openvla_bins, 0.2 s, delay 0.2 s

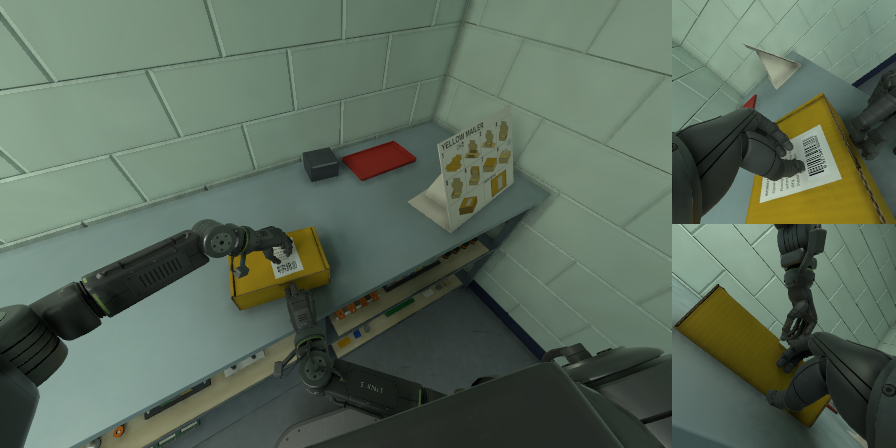R -110 193 656, -24 -7 97, -21 -97 -13, 31, tips 13 17 104, 20 61 105, 5 61 105, -9 34 55, -18 33 50. L -141 83 672, 14 57 81, -79 55 -26, 17, tips 18 -21 106, 17 -50 105, 4 -50 105, -11 -50 102, -23 -52 92. Base. Head -15 49. Camera 1463, 0 -66 -75

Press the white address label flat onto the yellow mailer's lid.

128 128 128 128 128 128 100 128 128 128 128 128 128 128 128 128 128 128 128 128 128 128 131 135 132 128 128 128 29 128 128 128 128 128 128 128 128 128 128 128 128 128 128 128 128 128 128 128 128
